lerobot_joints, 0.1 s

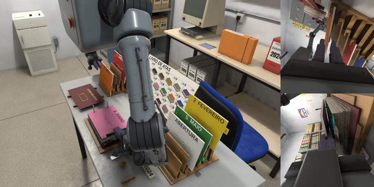R joints -19 42 -47 78 -59 44 53, 17 -118 70, -13 99 -6, 0 -6 -100, 4. L joints 22 62 -104 43 -18 102 5, 141 475 108, -3 -99 -14, 98 0 -21, 17. Torso joints 594. Base. Camera -231 -797 773, 40 72 -57, 88 -48 0
{"right_j1.pos": -18.6, "right_j2.pos": 42.4, "right_j3.pos": -47.4, "right_j4.pos": 77.5, "right_j5.pos": -58.8, "right_j6.pos": 43.6, "right_j7.pos": 53.5, "right_grip.pos": 4, "left_j1.pos": 21.7, "left_j2.pos": 61.8, "left_j3.pos": -104.3, "left_j4.pos": 43.1, "left_j5.pos": -17.6, "left_j6.pos": 102.4, "left_j7.pos": 4.6, "left_grip.pos": 19, "t1.pos": 594.5, "forward.pos": 0.0, "left.pos": 0.0, "turn_left.pos": 0.0}

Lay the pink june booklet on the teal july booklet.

{"right_j1.pos": -18.8, "right_j2.pos": 42.6, "right_j3.pos": -47.2, "right_j4.pos": 77.8, "right_j5.pos": -58.7, "right_j6.pos": 43.4, "right_j7.pos": 53.7, "right_grip.pos": 20, "left_j1.pos": 21.7, "left_j2.pos": 61.8, "left_j3.pos": -104.3, "left_j4.pos": 43.1, "left_j5.pos": -17.6, "left_j6.pos": 102.4, "left_j7.pos": 4.6, "left_grip.pos": 19, "t1.pos": 594.5, "forward.pos": 0.0, "left.pos": 0.1, "turn_left.pos": 0.0}
